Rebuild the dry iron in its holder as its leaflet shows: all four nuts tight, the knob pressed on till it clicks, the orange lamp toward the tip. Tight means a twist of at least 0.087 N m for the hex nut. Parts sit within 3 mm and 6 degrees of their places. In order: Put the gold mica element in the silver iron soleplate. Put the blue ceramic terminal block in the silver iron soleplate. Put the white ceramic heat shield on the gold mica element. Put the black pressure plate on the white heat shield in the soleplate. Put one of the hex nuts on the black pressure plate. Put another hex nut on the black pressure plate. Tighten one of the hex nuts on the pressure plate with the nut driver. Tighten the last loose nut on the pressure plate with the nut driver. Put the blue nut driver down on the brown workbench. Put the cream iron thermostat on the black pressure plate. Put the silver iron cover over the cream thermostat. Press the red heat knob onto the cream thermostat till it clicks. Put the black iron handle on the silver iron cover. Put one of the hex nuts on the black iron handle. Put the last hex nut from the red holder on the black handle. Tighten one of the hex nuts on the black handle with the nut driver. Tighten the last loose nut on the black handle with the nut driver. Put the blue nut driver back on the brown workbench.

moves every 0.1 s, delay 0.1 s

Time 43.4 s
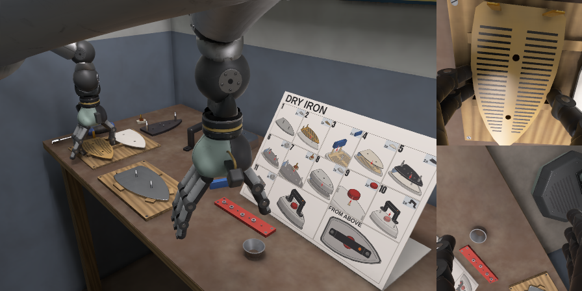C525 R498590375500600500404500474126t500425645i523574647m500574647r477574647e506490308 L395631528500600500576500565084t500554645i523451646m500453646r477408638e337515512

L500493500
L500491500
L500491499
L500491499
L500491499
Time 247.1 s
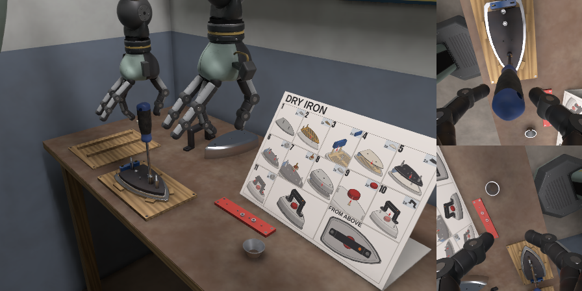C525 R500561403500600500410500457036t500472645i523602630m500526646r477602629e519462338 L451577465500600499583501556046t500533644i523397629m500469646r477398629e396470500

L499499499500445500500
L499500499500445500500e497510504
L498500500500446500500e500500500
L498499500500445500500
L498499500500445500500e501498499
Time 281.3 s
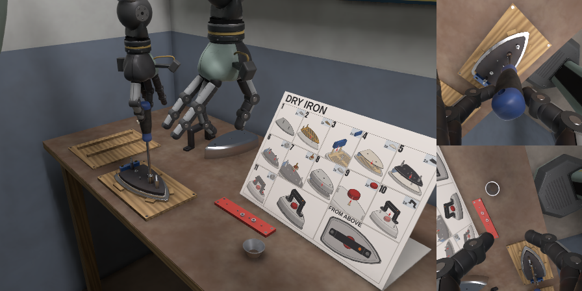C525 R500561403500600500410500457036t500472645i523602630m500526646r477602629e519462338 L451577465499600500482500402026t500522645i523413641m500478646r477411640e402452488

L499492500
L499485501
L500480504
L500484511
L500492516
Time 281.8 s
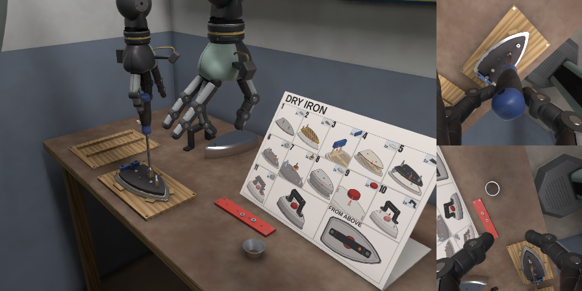C525 R500561403500600500410500457036t500472645i523602630m500526646r477602629e519462338 L451571465500600500482500402026t500522645i523413641m500478646r477411640e399448488

L499497511
hold
hold
hold
L497488501
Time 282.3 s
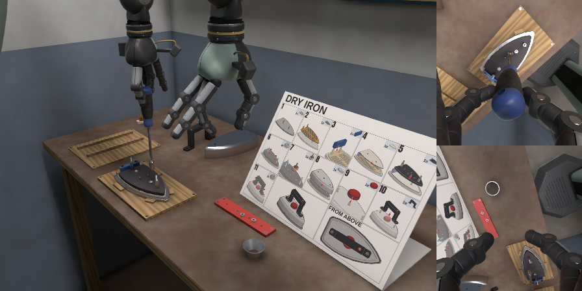C525 R500561403500600500410500457036t500472645i523602630m500526646r477602629e519462338 L452569470499600500482500402026t500522645i523413641m500478646r477411640e397447489

L494478504500498500500
L487476509500489499500
L479480514500479500500e476488510
L470486521500467500500e470493515
L462492526500457500500e460506527
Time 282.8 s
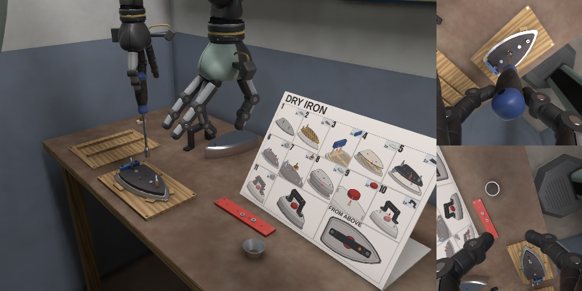C525 R500561403500600500410500457036t500472645i523602630m500526646r477602629e519462338 L447560474500600500499500400026t500522645i523413641m500478646r477411640e389441492

L456495531500453500500e452515532
L454497534500453500500
L454496534500452501500e447518524
L454494532500452501500e446518519
L455493532500452500500e446513512
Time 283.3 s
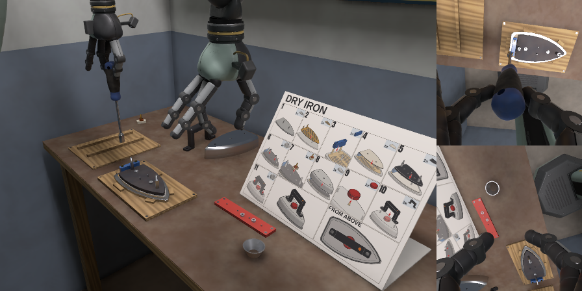C525 R500561403500600500410500457036t500472645i523602630m500526646r477602629e519462337 L425558491500600500575500434026t500522645i523413641m500478646r477411640e363447507

L456493533500453500500e450508505
L456493533500452501500
L457493532500452501500
L457494532500452501500
L456496531500453501500
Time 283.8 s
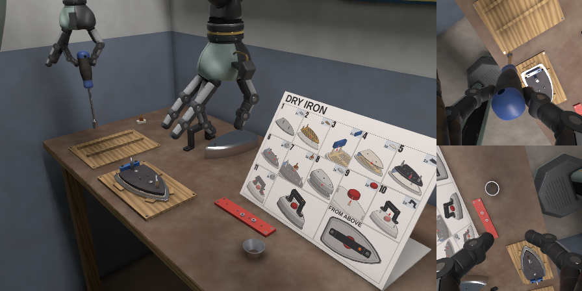C525 R500561403500600500410500457036t500472645i523602630m500526646r477602629e519462337 L401554509500600499598500520026t500522645i523413641m500478646r477411640e333453511

L456495531501453501500e461509492
L457493532501453501500
L456494531500452501500
L455495530500452501500
L456495530501453501500
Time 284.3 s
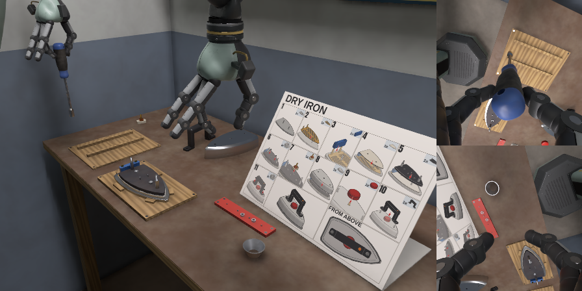C525 R500561403500600500410500457036t500472645i523602630m500526646r477602629e519462337 L378552528500600499545501589026t500522645i523413641m500478646r477411640e311461506

L457495531501453501500e480509491
L459495531501455501500e486505493
L463494529501459501500e490501494
L471496521500468501500e495497496
L481496513500478500500e498497498
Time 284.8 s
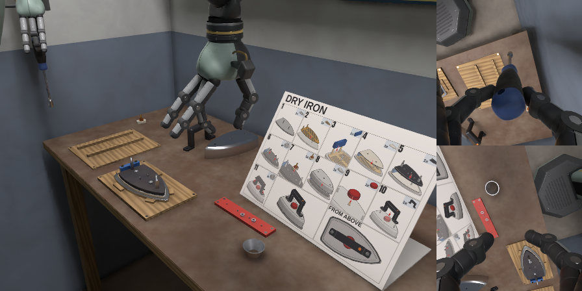C525 R500561403500600500410500457036t500472645i523602630m500526646r477602629e519462338 L355550545500600499461501592026t500522645i523413641m500478646r477411640e299466501

L491497506501489500500
hold
hold
L500498499
R500500499 L500499499500500501500
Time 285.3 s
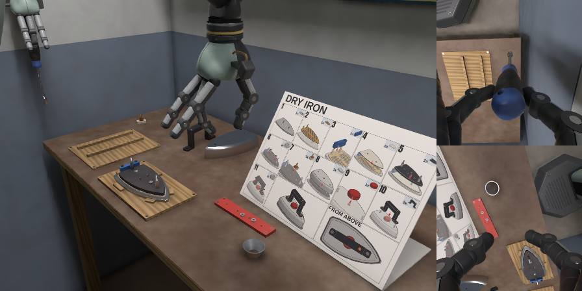C525 R500561403500600500410500457036t500472645i523602630m500526646r477602629e519462338 L350549549501600499443501582026t500522645i523413641m500478646r477411640e297466501

R500503499e500504502 L500502498e503501501
R500510499e500510502 L500509498e502509501
R500516498e500517501 L500515499e501516501
R500522498e501520502 L500521499e501519501
R500523499e501520503 L500522498e501519501
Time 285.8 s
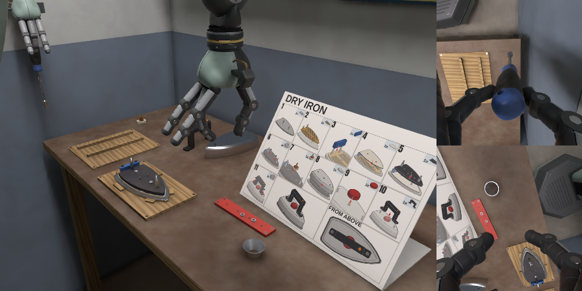C525 R500565403500600500410500457036t500472645i523602630m500526646r477602629e519466338 L350553549500600499443500582026t500522645i523413641m500478646r477411640e298469501

R499520499e500519503 L499519498e501518500
R499520498e500520502 L499519499e501519500
R500520498e500521501 L500519499e502520501
R500521498e500522501 L500520498e502520501
R500521499e500522502 L500520498e501521501
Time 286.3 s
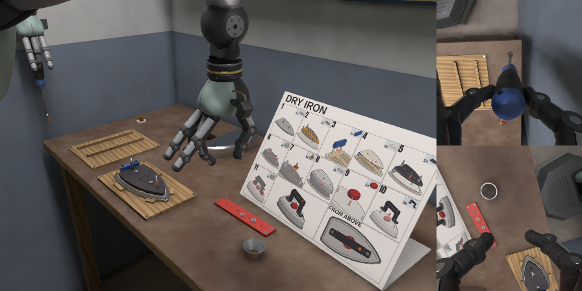C525 R500577403500600500410500457036t500472645i523602630m500526646r477602629e519477338 L350566549500600499443501582026t500522645i523413641m500478646r477411640e298481501

R500521499e500521502 L500520499e501521501
R500520499e500521502 L500519499e501520501
R500519499e500520501 L500518499e501519501
R500517498e500519501 L499517498e501518500
R500512498e499516500 L499511498e501515500
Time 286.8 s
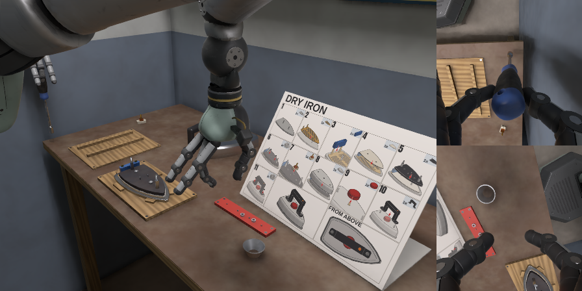C525 R500589403500600500410500457036t500472645i523602630m500526646r477602629e519489338 L350577549500600499443500582026t500522645i523413641m500478646r477411640e298493501

Re499509500 L500504498
R499501499
hold
hold
hold
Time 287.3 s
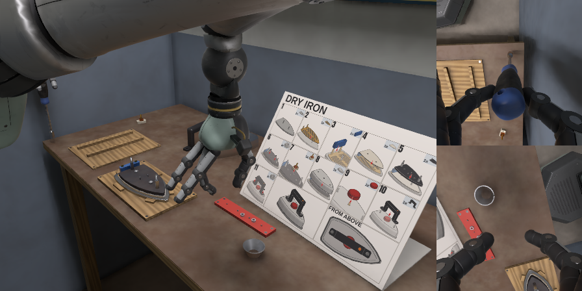C525 R499592403500600500410500457036t500472645i523602630m500526646r477602629e519493338 L350580549500600499443501582026t500522645i523413641m500478646r477411640e298497501

L502507500501500499500
L504513500
L503512499
L502508499
hold
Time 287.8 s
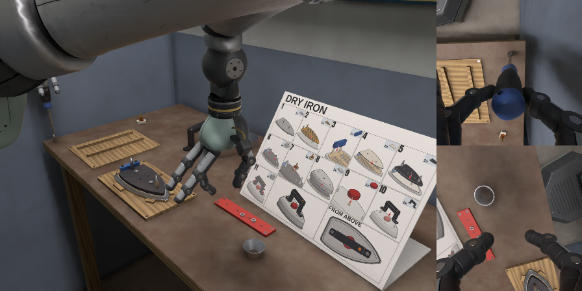C525 R500592403500600500410500457036t500472645i523602630m500526646r477602629e519493338 L351585549501600500443500582026t500522645i523413641m500478646r477411640e299498501

hold
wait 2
Lt500478491m500536482
Lt500484494m500527488
L501500500t500488496m500522492
R500499499 L505500502t500490497m500518493
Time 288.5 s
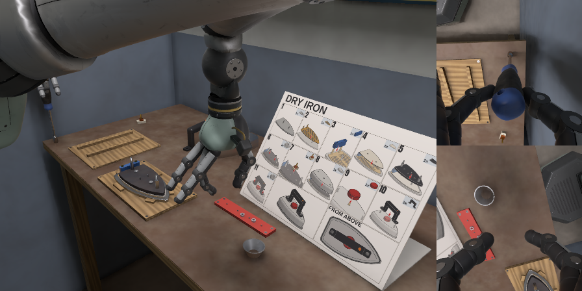C525 R500592403500600500410500457036t500472645i523602630m500526646r477602629e519493338 L352586549501600500443500582027t500522644i523413641m500478646r477411640e299498501

L511501507t500491498m500516495
L517502511t500492498m500513496
L523505515t500493498m500512496
L526508519t500494499i500498499m500511497
L528512520m500510497
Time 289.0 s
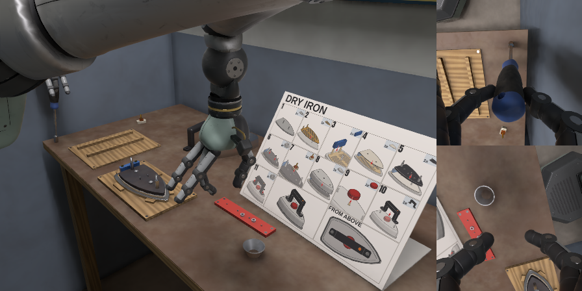C525 R500592403500600500410500457036t500472645i523602630m500526646r477602629e519493338 L359586554501600500443500582028t500524645i523413641m500478646r477411640e308495506

L529517521t500495499i500497498r500499499
L530520521m500509498r500498498e540515516
L532521521i500497498m500508498
L530524519r500501500
L529526518i500498498r500503502e541522509
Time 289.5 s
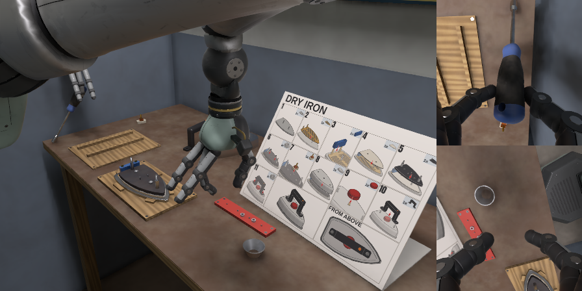C525 R500592403500600500410500457036t500472645i523602630m500526646r477602629e519493338 L376596566500600499443501582028t500524645i523410639m500479646r477410639e329499514

L525531515r500504502e540530507
L520535513500501499500i500498499m500507498e539529505
L516536512499501498500e540531502
L513535510498500498500e541537496
L509531507498500498500e539536494
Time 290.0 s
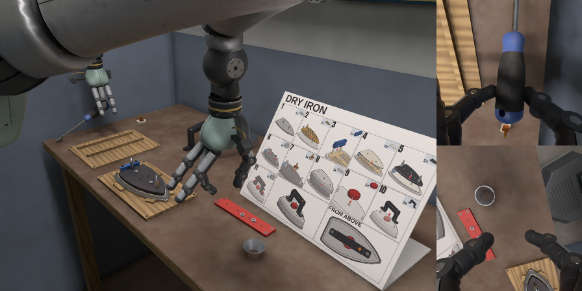C525 R500592403500600500410500457036t500472645i523602630m500526646r477602629e519493338 L389614575502600498444503583027t500524645i523410640m500479646r477415641e352513516

L506526504498500498500e535532492
L503522502499500498500e530531490
L501519501499500498500e524530489
L500514501e518523491
L499509499500500499500e510515494
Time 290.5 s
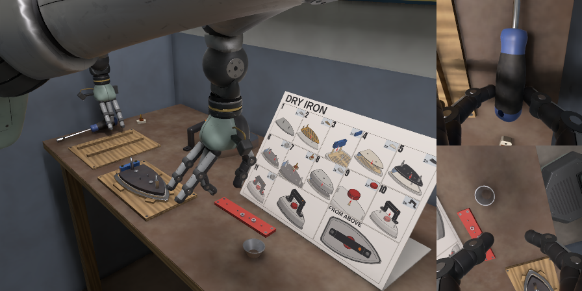C525 R500592403500600500410500457036t500472645i523602630m500526646r477602629e519493337 L392629578505600493444508582028t500524645i523409639m500478646r477415641e368530512

L499504498e505509496
Le503505498
hold
hold
Lt500496499m500506499r500499500
Lt500499500i500499499m500502500r500499500
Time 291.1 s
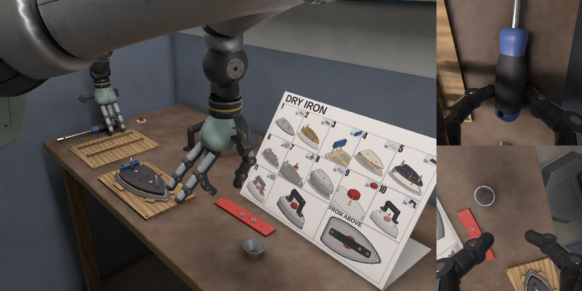C525 R500592403500600500410500457036t500472645i523602630m500526646r477602629e519493338 L393631578506600493444509582029t500524645i523409639m500478646r477415641e371534510

Lt500501500i500499500m500499500r500501500
Lr500501500
Lt500501500i500499499m500499500
Lt500501500m500499500
Lt500503500m500497500
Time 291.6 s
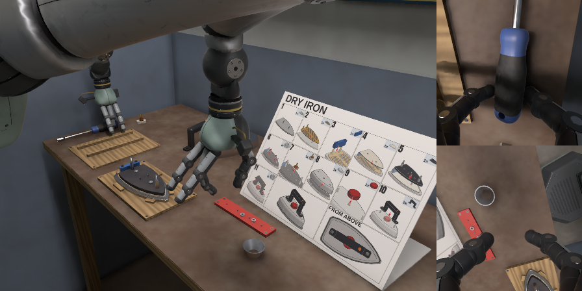C525 R500592403500600500410500457036t500472645i523602630m500526646r477602629e519493338 L393632578506600493444509582032t500525645i523409639m500476646r477415641e371534510

Lt500508500i500497498m500494500r500494497
Lt500512499i500492494m500492500r500490494
Lt500512499i500491493r500489492
Lt500510499i500492494r500490492
Li500495495r500492494
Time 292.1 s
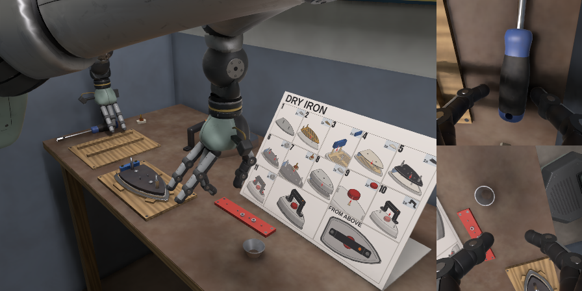C525 R500592403500600500410500457036t500472645i523602630m500526646r477602629e519493337 L393632578506600493444509582050t500536645i523402633m500468646r477405635e371534510

L498498498
L499491498t500501500i500497498r500497498
L499483498t500497500
L497474496t500495501
L493468493501500501500
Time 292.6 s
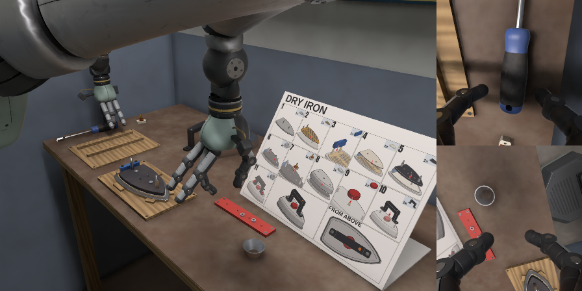C525 R500592403500600500410500457036t500472645i523602630m500526646r477602629e519493338 L393627578506600493444509582054t500539644i523398630m500467646r477397629e370532511

L489466490503500503500i500499500
L486470489504500504500
L488478490504500503500t500499500
L494486492502500502500e485488501
L498493496501500501500e497493500
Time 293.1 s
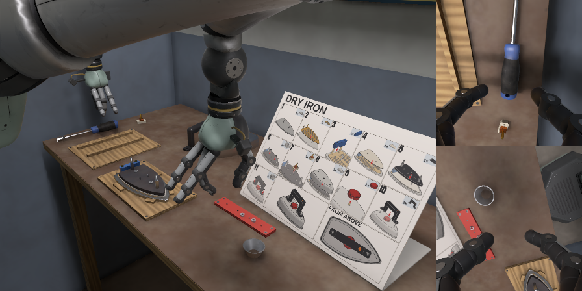C525 R499592403500600500410500457036t500472645i523602630m500526646r477602629e519493337 L387613575501600500444501583050t500535645i523398630m500467646r477397629e348517517

hold
L500499498
hold
hold
Lt500506502m500494502
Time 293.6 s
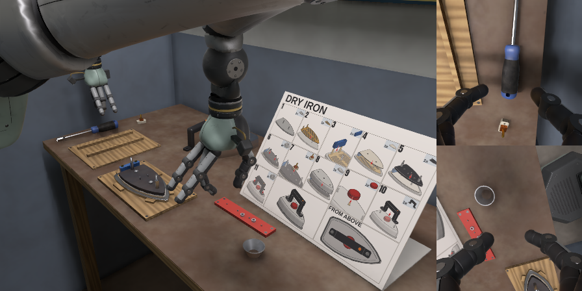C525 R500592403500600500410500457036t500472645i523602630m500526646r477602629e519493338 L387612574500600500444500583050t500535645i523399630m500467646r477397629e346515517

Lt500519504m500481504
Lt500532502m500468502
Lt500531499m500466498
Lt500526496m500476496
Lt500516496
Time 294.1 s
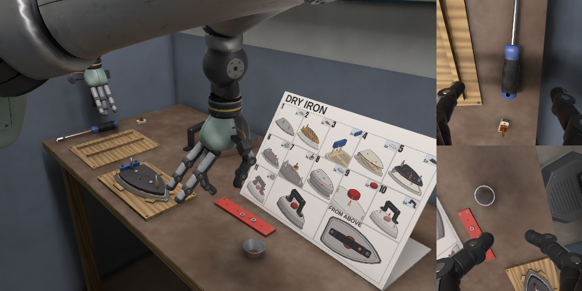C525 R500592403500600500410500457036t500472645i523602630m500526646r477602629e519493338 L387612574501600500444500583113t500564648i523399630m500434649r477397629e346515517

hold
hold
L492500493t500500499m500501500
L483501487t500495500m500505500
L473502482t500492500m500509500
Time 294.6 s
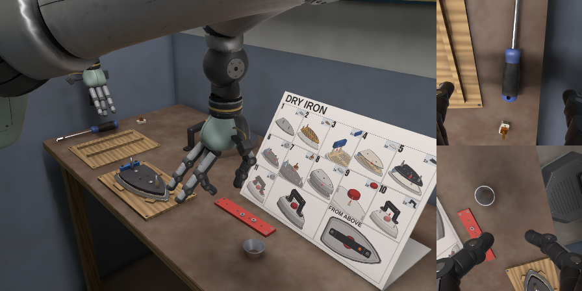C525 R500592403500600500410500457036t500472645i523602630m500526646r477602629e519493337 L385612573500600500444500583126t500574645i523399630m500427647r477397629e344514517

L469503480t500490500m500510500
L474503483499501500500t500489500m500510500
L483502488t500491500m500510500
L492501493t500493500m500511500
Lt500494500m500511500
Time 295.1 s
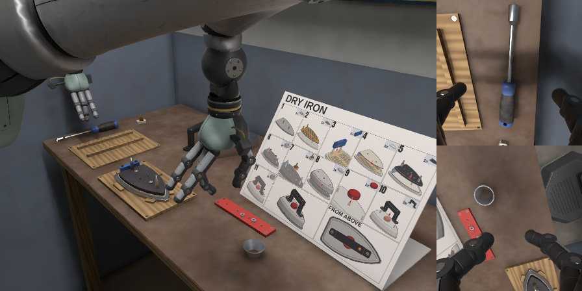C525 R499592403500600500410500457036t500472645i523602630m500526646r477602629e519493338 L372614565500600500444500583100t500560646i523399630m500443647r477397629e327514515

Lt500494499m500511499
Lt500493499m500511496
Lt500493499m500511491
Lt500492500m500511488
Lt500491498m500510488
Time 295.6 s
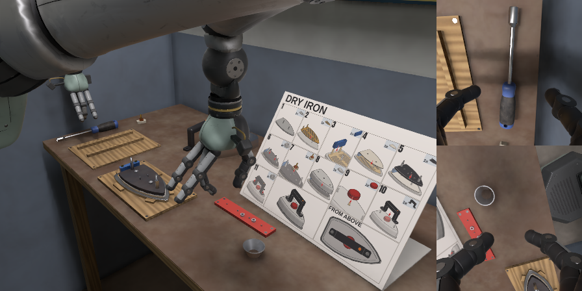C525 R500592403500600500410500457036t500472645i523602630m500526646r477602629e519493338 L372614565500600500444501583073t500552645i523399630m500461641r477397629e326514515

L501498498t500491495m500510492
Lt500490491m500510496
L500499499t500491489m500510499
Lt500490488m500506500
L499499499t500490492m500505500
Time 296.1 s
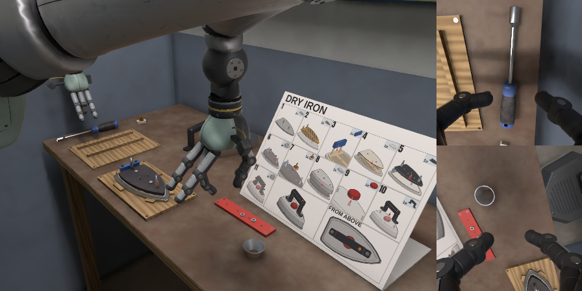C525 R500592403500600500410500457036t500472645i523602630m500526646r477602629e519493338 L373614565500600500444501583043t500537635i523399630m500476631r477397629e326514515

Lt500492496
Lt500493499
Lt500494500
Lt500494500 B502501498
Lt500496499i500499499m500505498r500501500 B510502491
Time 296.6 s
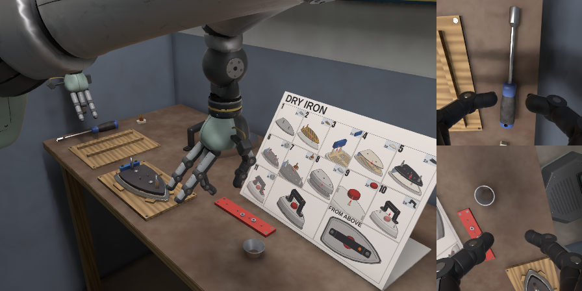C525 R500592403500600500410500457036t500472645i523602630m500526646r477602629e519493338 L373614565500600500444501583028t500526629i523399630m500480631r477397629e326514515

Lt500501500m500500499r500500499 B523503479
Lt500498500m500499500 B535504469
Li500498498r500498498 B542505462
Lr500498498 B544505460
B541505462
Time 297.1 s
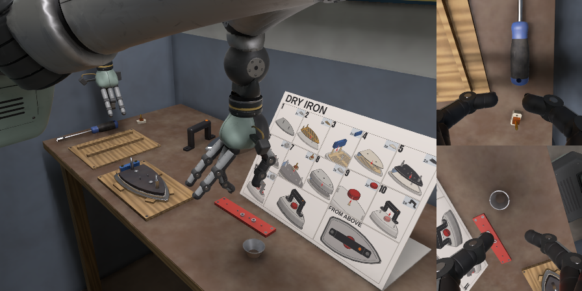C525 R511592405500600500406500467036t500472645i523602630m500526646r477602629e522493338 L401614578500600499453501588025t500523629i523399631m500480630r477401633e346514530

Li500497497 B533504468
Lr500498498 B521503479
Lr500495495 B509501491
hold
hold
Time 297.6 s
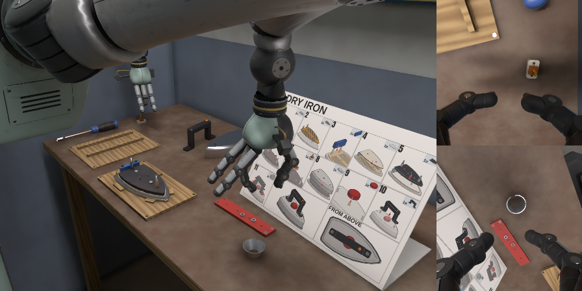C525 R519592404500600500403500475036t500472645i523602630m500526646r477602629e526493335 L424614586500600499461501592025t500522629i523399631m500480630r477403634e368514546

hold
hold
hold
hold
hold
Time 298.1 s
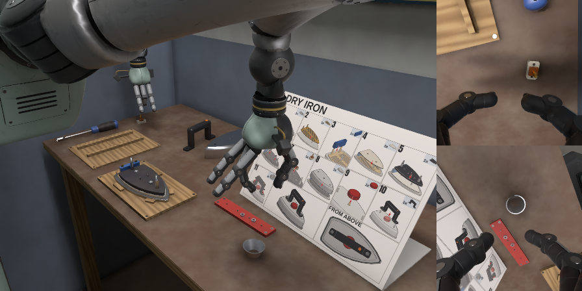C525 R519592404500600500403500475036t500472645i523602630m500526646r477602629e526493336 L424614586500600499461501592025t500522629i523399631m500480630r477402633e369514546

hold
L495503508
L491508517
L490512521r500498498
L491513520501500500500
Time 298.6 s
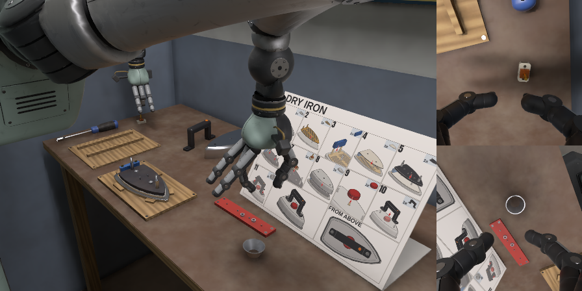C525 R519592404500600500403500475036t500472645i523602630m500526646r477602629e526493336 L421616591500600499461501592025t500522629i523399631m500480630r477402633e370515546

L493516512
L497517503r500497498
L498518499
L499518499r500496497
L499517499r500495496
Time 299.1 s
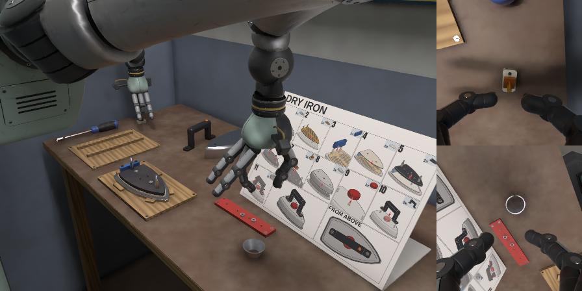C525 R519592404500600500403500475036t500472645i523602630m500526646r477602629e526493336 L419626596500600500461500592025t500522629i523399631m500480630r477401633e375520545

L499516498
L499511499
L499507499
hold
hold
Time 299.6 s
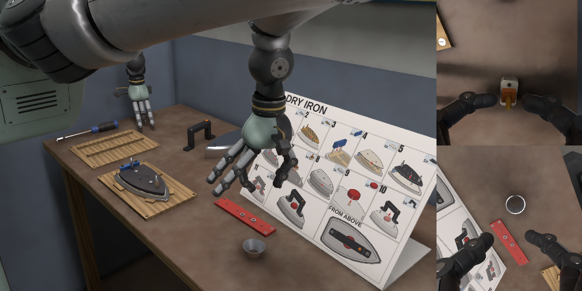C525 R519592404500600500403500475036t500472645i523602630m500526646r477602629e526493336 L419633596500600500461500592025t500522629i523399631m500480630r477397629e377525545

Lt500498500i500498498m500502500
Lt500495500m500505500
hold
Lt500496500m500505500
Lt500497500m500505500
Lt500497500m500505500
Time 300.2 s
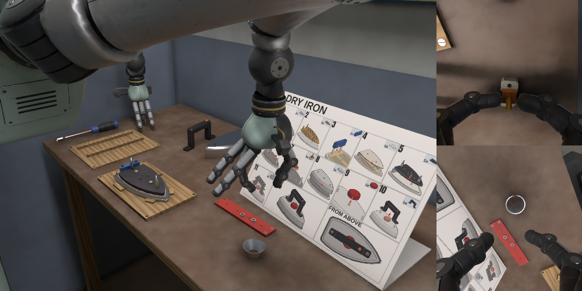C525 R519592404500600500403500475036t500472645i523602630m500526646r477602629e526493336 L419633596500600500461500592015t500517629i523400631m500485630r477397629e377525545

Lt500497500m500505500
Lt500496500m500505500
Lt500500499m500502499
Lt500498497i500499499m500506496r500502502
Lt500495496i500503502m500509494r500506505
Lt500494496i500506505m500510494
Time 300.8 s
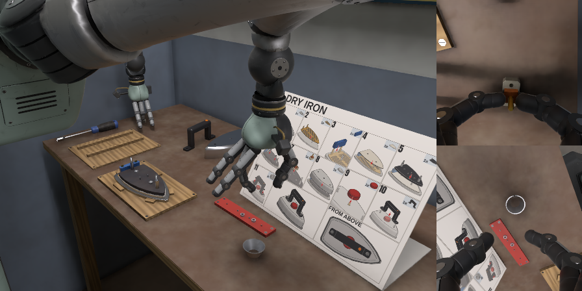C525 R519592404500600500403500475036t500472645i523602630m500526646r477602629e526493336 L419633596500600500461500592010t500516629i523400632m500489631r477397629e377525545

Lt500493496i500506505m500511494r500506505
Li500505503r500506505
Li500504503r500506505
Li500503502r500507505
Li500505503
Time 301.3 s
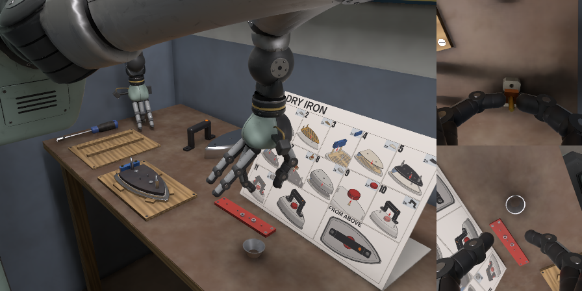C525 R519592404500600500403500475036t500472645i523602630m500526646r477602629e526493336 L419633596500600500461500592010t500516629i523409639m500489631r477406637e377525545

Li500502501
Li500502501r500503502
L500499498i500503502
L501499498
hold
Li500501500
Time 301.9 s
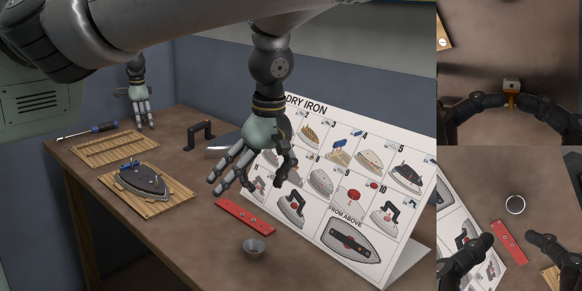C525 R519592404500600500403500475036t500472645i523602630m500526646r477602629e526493336 L419633596500600500461500592010t500516629i523415642m500489631r477413641e377525545

hold
hold
L499488498i500502501
L500475498i500504502
L500461499
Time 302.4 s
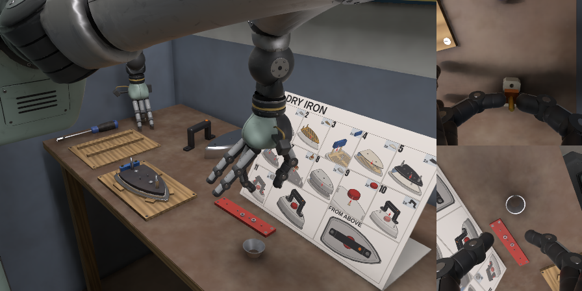C525 R519592404500600500403500475036t500472645i523602630m500526646r477602629e526493336 L420630595500600500461500592010t500516629i523417643m500489631r477413641e377524545

L500452498
L501448494e490472501
L501451488
L504466473500498500500i500502501
L508483457500496500500e481489498
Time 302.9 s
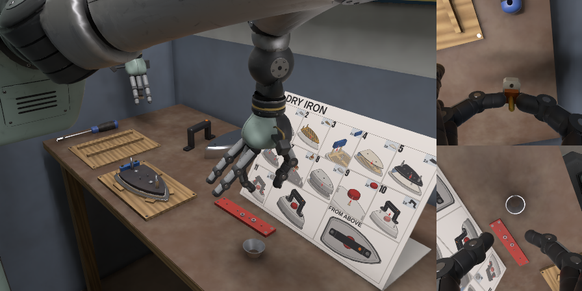C525 R519592404500600500403500475036t500472645i523602630m500526646r477602629e526493336 L420605592501600501460500592010t500516629i523420644m500489631r477413641e368511545

L510492449499496500500e484492498
L511496448499496500500e490496498
L511499447499496500500
L512499448500496500500e499496499
L512499447500497500500e506491500
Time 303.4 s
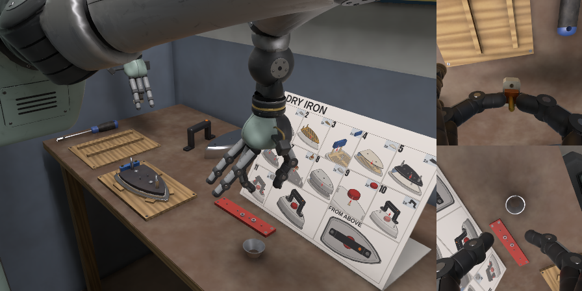C525 R519592404500600500403500475036t500472645i523602630m500526646r477602629e526493336 L426602564501600501453500588010t500516629i523421645m500489631r477413641e359508544

L512498448499497500500
L511498447499496500500
L510500447499496500500
L510499446499496500500
L510499448499496500500
